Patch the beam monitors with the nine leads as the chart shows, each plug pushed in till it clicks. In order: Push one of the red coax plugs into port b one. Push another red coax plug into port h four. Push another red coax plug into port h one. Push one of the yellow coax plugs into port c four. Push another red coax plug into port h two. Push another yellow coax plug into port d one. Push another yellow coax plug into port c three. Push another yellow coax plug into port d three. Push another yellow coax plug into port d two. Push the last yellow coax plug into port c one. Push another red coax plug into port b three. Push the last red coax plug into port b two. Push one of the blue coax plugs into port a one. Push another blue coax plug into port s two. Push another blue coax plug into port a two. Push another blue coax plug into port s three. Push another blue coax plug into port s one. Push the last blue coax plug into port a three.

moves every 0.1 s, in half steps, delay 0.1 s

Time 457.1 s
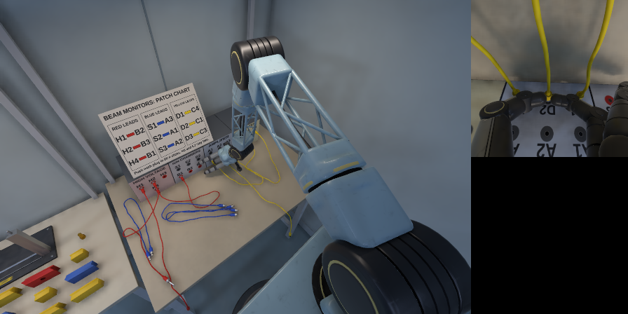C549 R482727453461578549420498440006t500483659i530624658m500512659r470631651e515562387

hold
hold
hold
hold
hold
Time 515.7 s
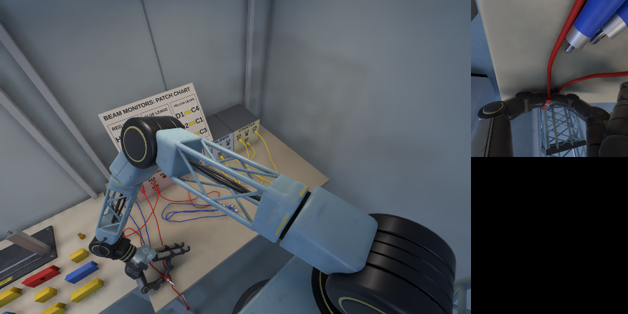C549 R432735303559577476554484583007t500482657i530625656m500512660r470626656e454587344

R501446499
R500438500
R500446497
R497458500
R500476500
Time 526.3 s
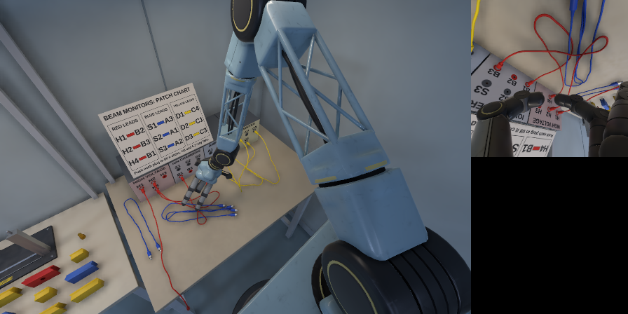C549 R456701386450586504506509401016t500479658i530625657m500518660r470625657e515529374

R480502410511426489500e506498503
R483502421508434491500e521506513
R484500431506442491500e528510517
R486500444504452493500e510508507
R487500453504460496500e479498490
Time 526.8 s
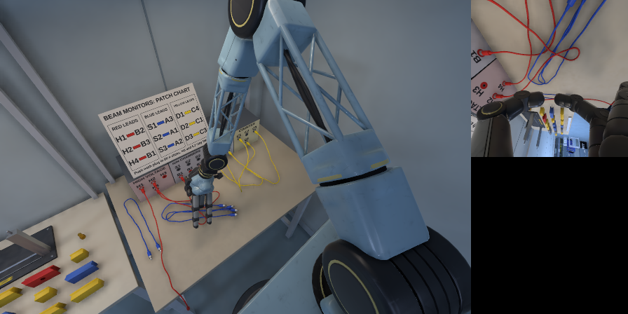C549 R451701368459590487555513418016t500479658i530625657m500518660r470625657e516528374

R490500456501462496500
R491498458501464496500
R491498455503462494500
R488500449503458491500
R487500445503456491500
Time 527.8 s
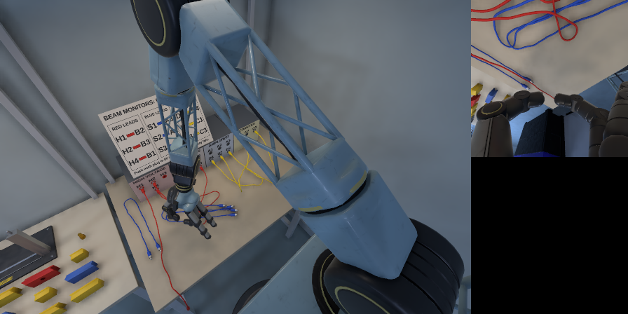C549 R446701342486595471597507476016t500479658i530625657m500518660r470625657e476523344

R483502429507450487500
R483500427508450489500
R481504425510452487500
R483508421510452490500
R483514418510452490500
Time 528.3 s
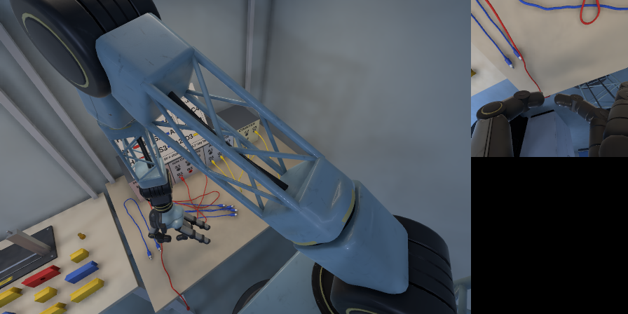C549 R442702324507597477598498518016t500479658i530625657m500518660r470625657e458523316

R483518415511452491500
R483530415511452491500
R487542417510454496500
R491542435507466499500
R496532456504478501500e477526441
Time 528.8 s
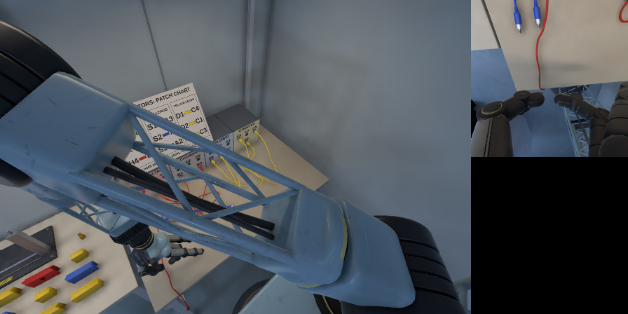C549 R438710303518598490583490555016t500479658i530625657m500518660r470625657e446530290

R498516482
R500506492
R500498500500500500500
hold
hold
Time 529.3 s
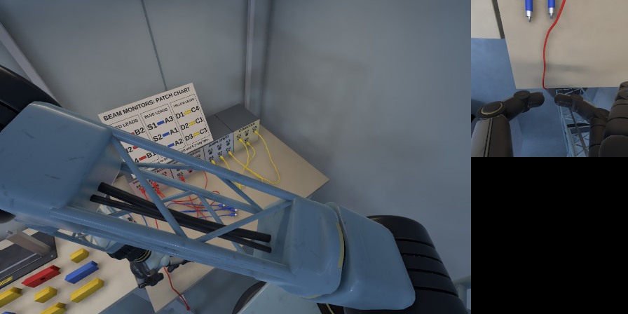C549 R438712301518598491581490558016t500479658i530625657m500518660r470625657e444532285

hold
hold
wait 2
R501512490503502500500e491512480
R503528483503506500500e484526465
R501556482507514499500e473554465
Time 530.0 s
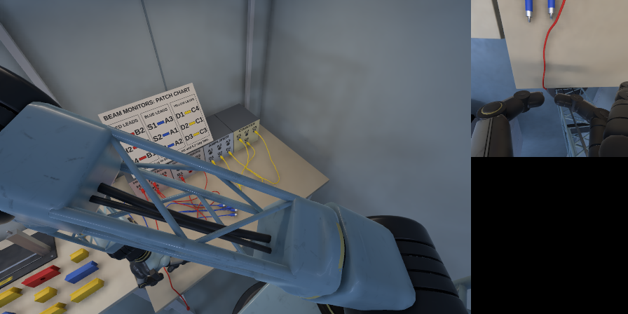C549 R438714300518598492582489556016t500479658i530625657m500518660r470625657e442534282

R499580490508518497500e467576479
R497586497506512500500e469580497
R500578500503506500500e477570514
R503558500e486550520
R503540500e492536514
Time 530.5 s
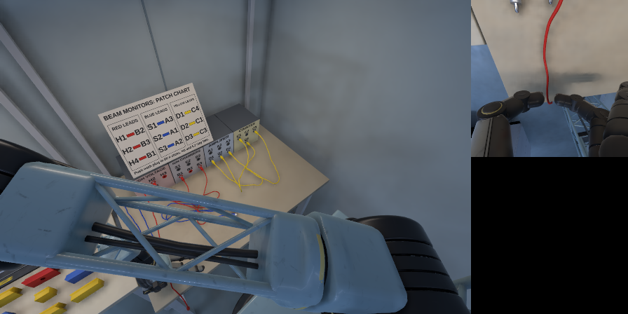C549 R438733298519598494587486548016t500479658i530625657m500518660r470625657e436552281

R503518500e496518507
R500506500e499506504
Re500500503
hold
hold
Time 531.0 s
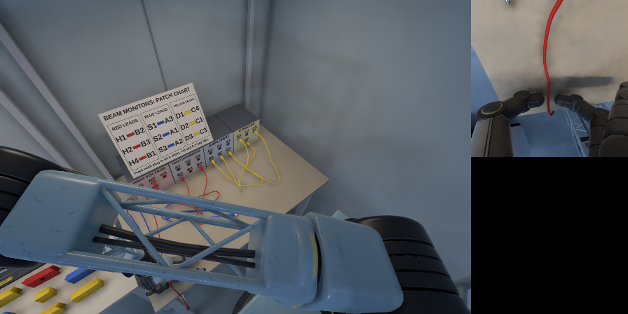C549 R438736299519598494587486548016t500479658i530625657m500518660r470625657e435554282

hold
R500502500
hold
R503504500
R503504500
hold
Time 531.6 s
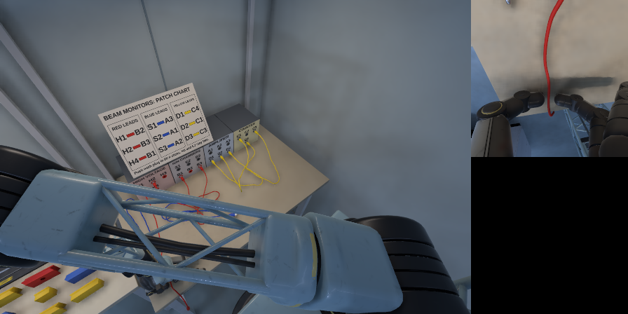C549 R438736298519598494587486548016t500480657i530625657m500518660r470625657e435555282

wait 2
Rt500502501m500497501
Rt500504501m500495501
Rm500495500
Rt500504501m500494500
Rt500503500m500494499
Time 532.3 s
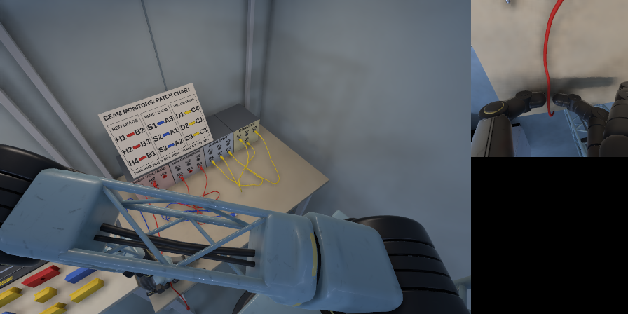C549 R438736298519598494587486548008t500483657i530625657m500514660r470625657e435555282

Rt500503501m500495500
Rt500503500m500495499
Rt500504500m500495499
Rt500504500m500494499
Rt500503498m500494496r500499501
Rt500509495i500496503m500484490r500496503
Rt500515490i500492506m500475482r500492506
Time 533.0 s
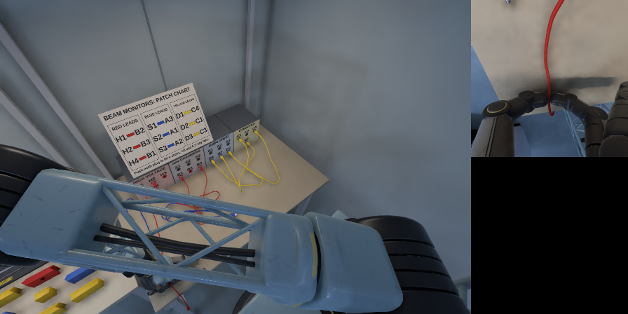C549 R438736298519598494587486548000t500487658i530624658m500509660r470623658e435555282

Rt500516490i500492507m500474482r500492506
Ri500492506r500492506
Rt500513493i500492506m500479486r500492506
R500502500t500509495i500490507m500483490r500492505
Rt500506497i500495503m500488493r500492505
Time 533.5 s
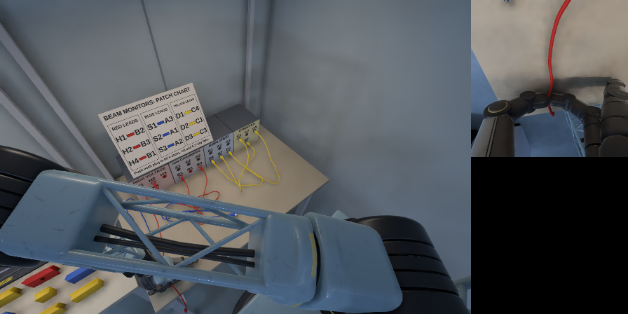C549 R438736298519598494587486548000t500489656i530607671m500507659r470611668e435555282

R500504500m500489494r500492505
Rt500508496i500502499m500486492r500492505
Rt500509495i500503498m500484490r500492505
R500502500t500511494m500481488r500492504
Rt500512493m500479486
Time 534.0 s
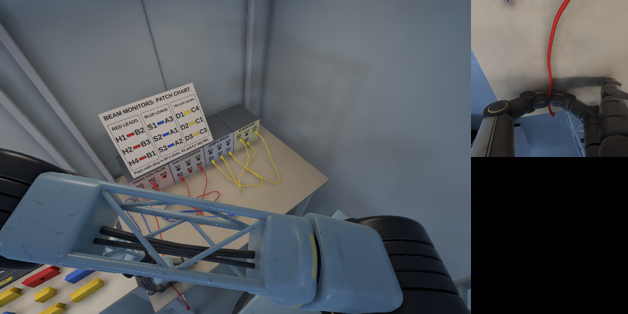C549 R438736298519598495587486548000t500489656i530605672m500507659r470598675e435555282

Rt500513492m500477484
Rt500514492m500476484r500498501
hold
hold
Rr500499500
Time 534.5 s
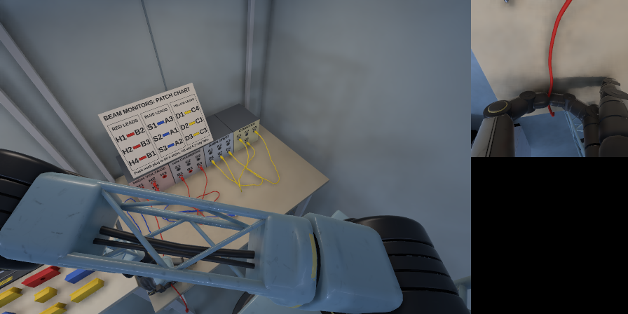C549 R438737298519598495587486548000t500489656i530605672m500506659r470595676e435555281

hold
hold
hold
hold
hold
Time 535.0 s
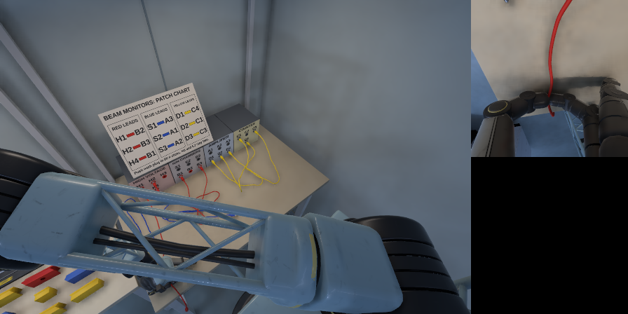C549 R438737298519598495587486548000t500489656i530605672m500506659r470594676e435555281

R500484500
R499466501
R496440513m500476483
R494424528t500511493i500503498m500480487r500499501
R488420544t500508496i500503498m500485491r500497501
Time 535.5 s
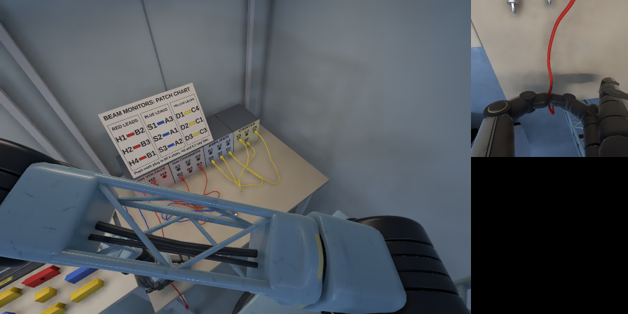C549 R438726301519598495587486548000t500489656i530604673m500506659r470594676e438546281

R482426555t500510495m500483489r500499501
R481434565t500512493m500480487
R479440572t500513492i500504497m500478485r500501499
R481448579t500515491m500476483r500501499
R482460586t500512493i500504498m500480487r500499500
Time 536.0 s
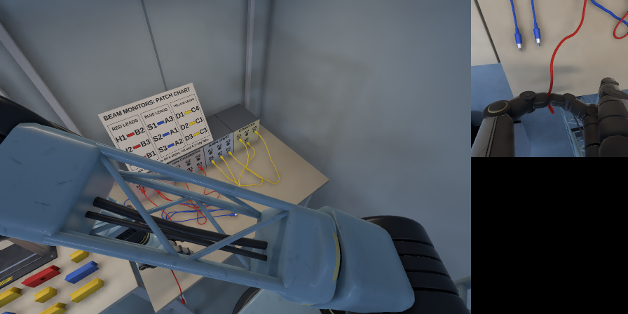C549 R432708320519598494587486548000t500489657i530602674m500506659r470593676e443535284

R484478591500500500500t500508496i500503498m500485491r500497501
R482496592t500506497m500489493r500497501e495524534
R484516593i500502499r500500501e489542537
R481530591i500499500m500488493r500502500e488552547
R485542589r500502499e489558557
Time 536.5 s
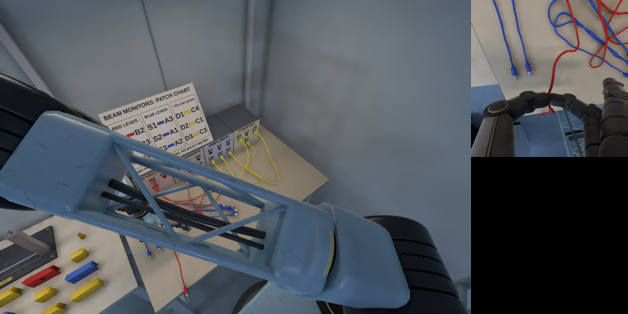C549 R428710340519598494587486548000t500488657i530606672m500507660r470593677e441541294

R489548585i500499500r500501499
R493548572t500507496i500497501m500487492
R493544555t500509495i500496502m500484490
R496534541t500510494i500495503m500482488r500501500
R497524528t500507496i500494503m500487492r500499500
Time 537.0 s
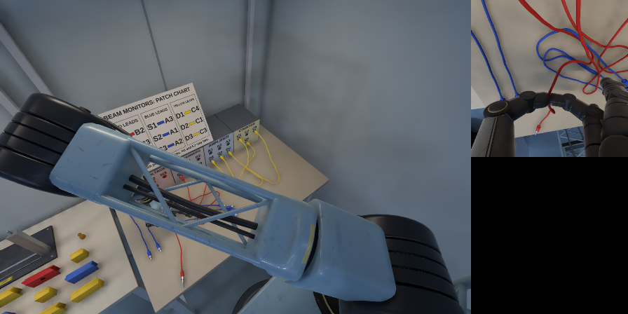C549 R426721358519598494586486548000t500488657i530600674m500507660r470594676e440555306

R499512516t500506497i500496502m500488493r500499500
hold
Ri500498500r500501500
hold
Ri500498500r500501500
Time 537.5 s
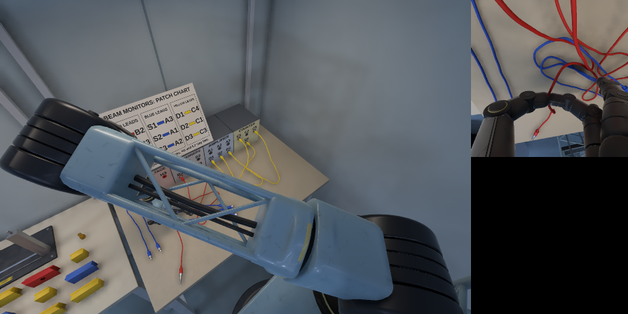C549 R426722359519598494587486548000t500488657i530595676m500507660r470594676e440557307

hold
hold
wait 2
Ri500501500
Rt500503498i500507497m500494495r500507497
Rt500494500i500519490m500505499r500517491
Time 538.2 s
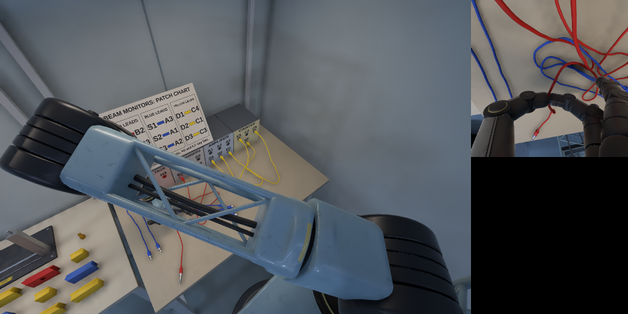C549 R426722359519598494587486548000t500488657i530596676m500507660r470595676e440557307

Rt500488501i500527483m500514500r500527483
Rt500488501m500515500r500522485
Rt500490501i500514489r500515488
Rt500495500
Rt500498500m500501500
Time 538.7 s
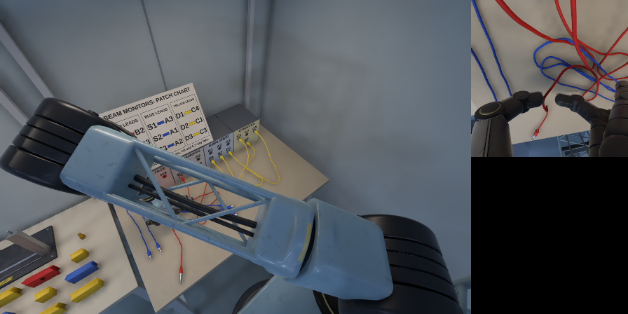C549 R426722359519598494587486548024t500475658i530624658m500523660r470623658e440557307

hold
hold
hold
hold
hold
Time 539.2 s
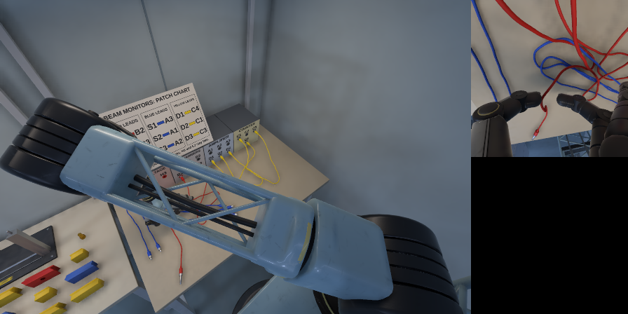C549 R426722359519598494587486548025t500475658i530625657m500523660r470624657e440557307

hold
hold
hold
R500498500
R500482500
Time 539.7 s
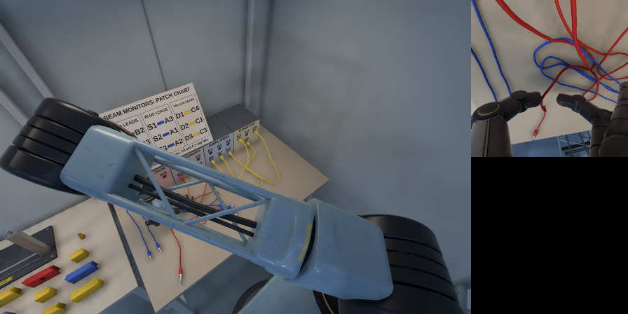C549 R426722359519598494587486548025t500475658i530625657m500523660r470624657e440557307

R501462499
R503428497497504500500
R507404490493508499500
R518408459490514499500
R539436418487518496500
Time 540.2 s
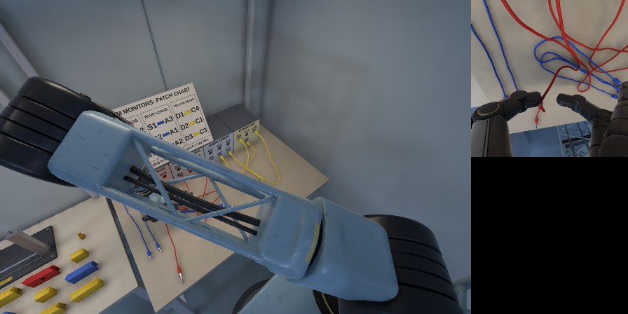C549 R426707358518598491588488545025t500475658i530625657m500522660r470624657e444542304

R549468385484522496500
R552490377483524497500
R553510375483522497500
R555522382483520497500
R546532397486518497500
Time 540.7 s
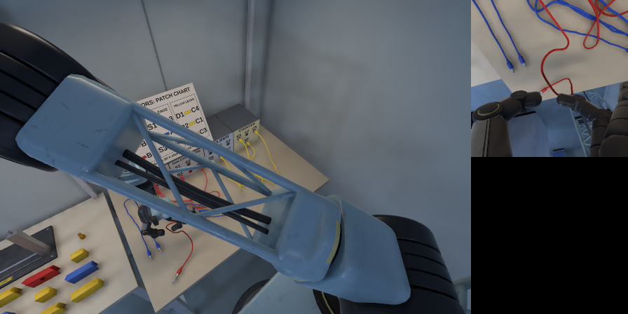C549 R440703326516595475596491528025t500475658i530625657m500522660r470625657e447531300

R536536421490514499500
R524532445493508499500
R515524465494504500500
R510512482
R504504493
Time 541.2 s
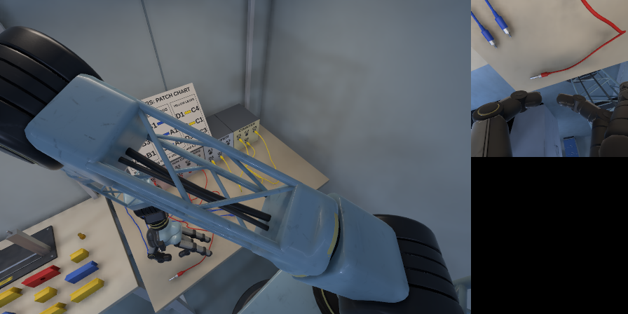C549 R446709313515594469597492521025t500475658i530625657m500522660r470625657e447534303

hold
hold
hold
hold
hold
R501500499500512500500
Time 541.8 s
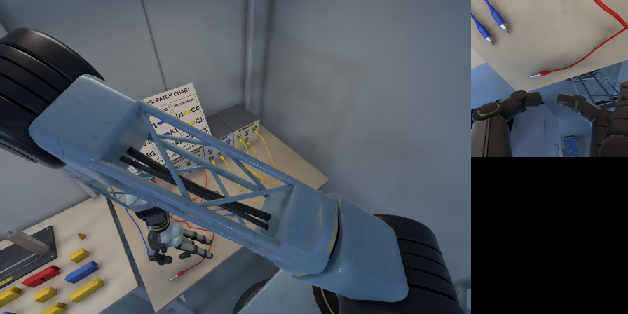C549 R446709313515594468597492521025t500475658i530625657m500522660r470625657e447534303

R503500497500528500500
R508500497500548500500
R511500497500566500500
R511500494499576501500
R510500496499578501500
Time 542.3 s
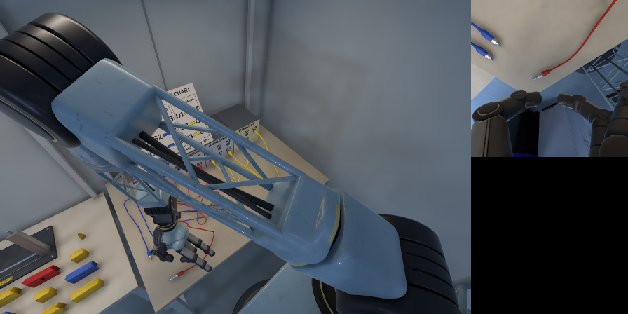C549 R447710312497594465595492470025t500475658i530625657m500522660r470625657e452531314

R510498496500570500500
R510498496500560500500
R508500494500552500500
R507500496499552501500e507500513
R506500494499552501500e491502486
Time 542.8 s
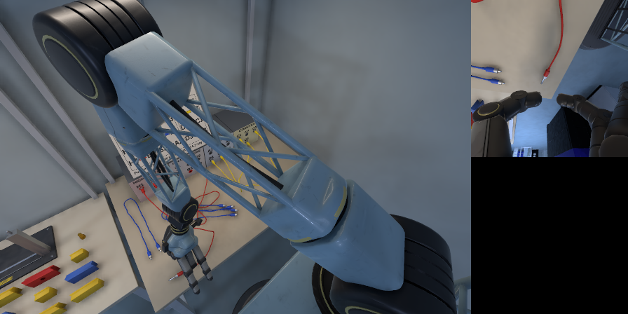C549 R449710311482594470571491430025t500475658i530625657m500522660r470625657e459529326

R506500494501544501500e486502477
R504500496501532501500e489502480
R503500500501518501500
R503500500500506500500
hold
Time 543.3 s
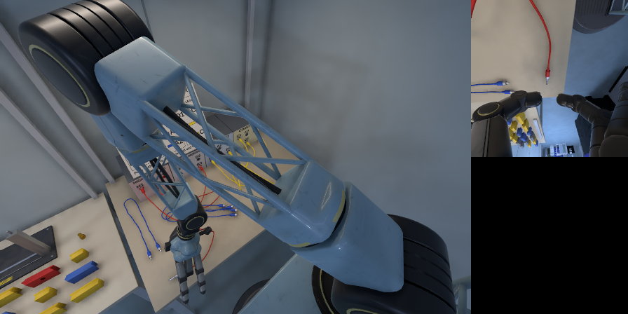C549 R450710310475594476552492415025t500475658i530625657m500522660r470625657e457530322

hold
hold
hold
hold
R499516496496502504500
R497536494490502510500
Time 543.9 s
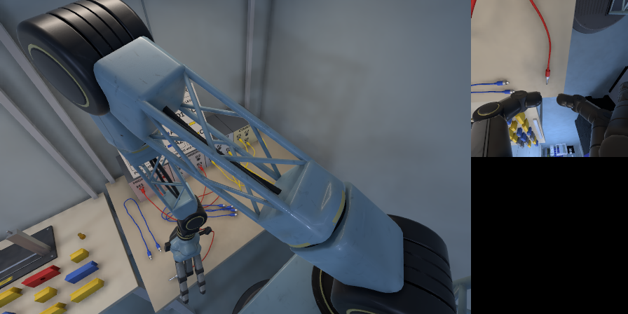C549 R449712310473593474552491415025t500475658i530625657m500522660r470625657e456531323

R496556493482504518500
R494566494476506527500
R496574493473508530500
R497576494478506526500
R497570494483504520500
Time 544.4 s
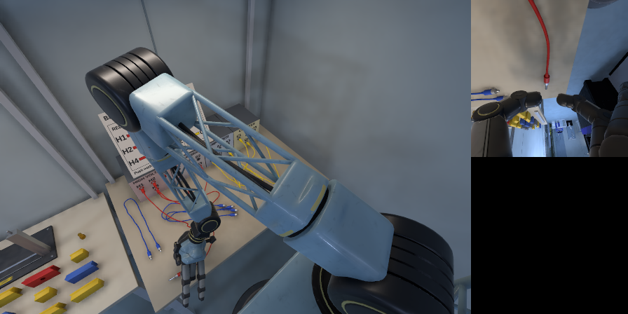C549 R447729308454579460550485415025t500475658i530625657m500522660r470625657e457558342

R496556496
R497538497
hold
hold
Rt500500501
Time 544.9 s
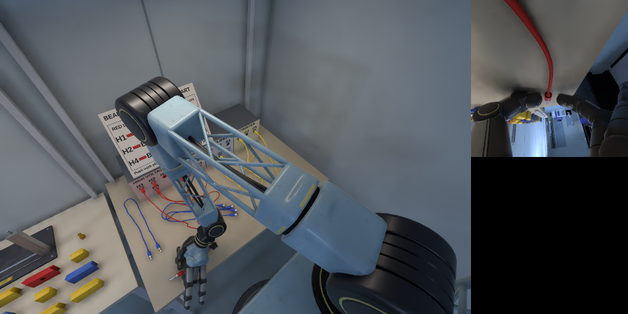C549 R447735307451577458550485415024t500475657i530625657m500522660r470625657e458569346

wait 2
R501502499t500503501m500498501
Rt500505500m500495500
hold
Rm500495500
Rt500503501m500495500
Rm500495500
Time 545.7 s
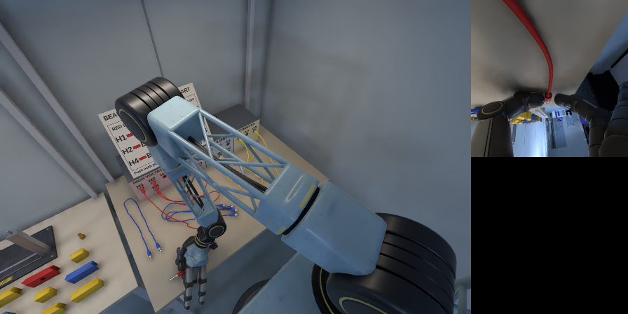C549 R447735307451577458550485415013t500480657i530625657m500516660r470625657e458569346

Rt500503501m500495500
Rt500504500m500495500
Rt500504500m500495500
Rt500503498i500498502m500493496r500498502
Rt500509494i500493506m500484489r500496504
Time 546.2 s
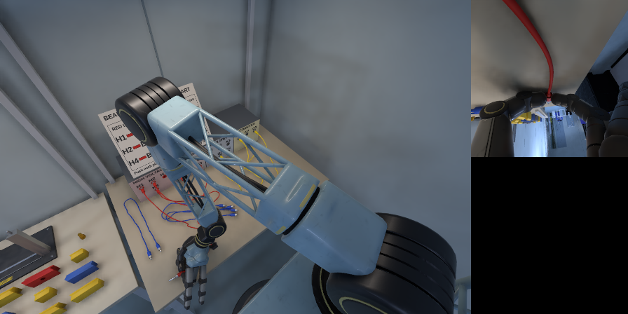C549 R447735307451577458550485415006t500483658i530625657m500513661r470625657e458569346

Rt500514490m500476482r500493506
Ri500492506r500492506
Rt500516490i500492506m500474482r500492506
Ri500492506r500492506
Ri500492505r500492505
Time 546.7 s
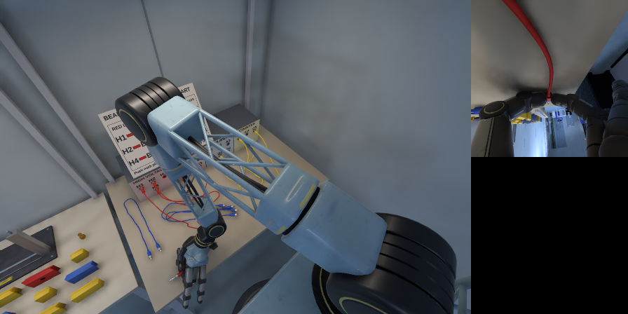C549 R447735307451577458550485415006t500483658i530614665m500512660r470615664e458569346

Ri500492505r500492505
Ri500506496r500505496
Ri500514490r500513490
Ri500514489
Ri500511491r500509493
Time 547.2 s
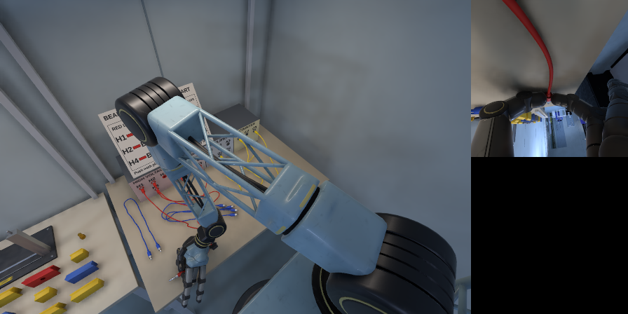C549 R447735307451577458550485415006t500483658i530617663m500512661r470617663e458569346

Ri500507494
hold
Rr500502498
hold
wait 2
R500482506
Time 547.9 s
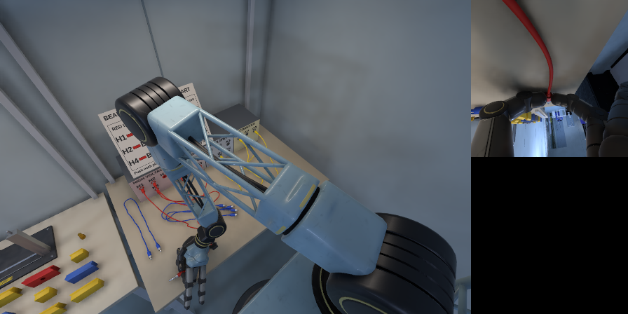C549 R447735307451577458550485415006t500483658i530625657m500512661r470624657e458569346

R501456513500502500500
R506420525500510500500
R510396538501520501500
R513384561501530501500
R515390582501540501500
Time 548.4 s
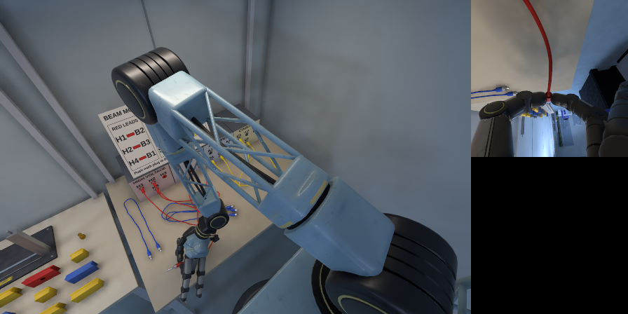C549 R448715315446577466539486409006t500483658i530625657m500512661r470624656e465549348

R518410607504548501500
R522434626504554501500
R522464640507558501500
R523486647507562501500
R525502646506564500500
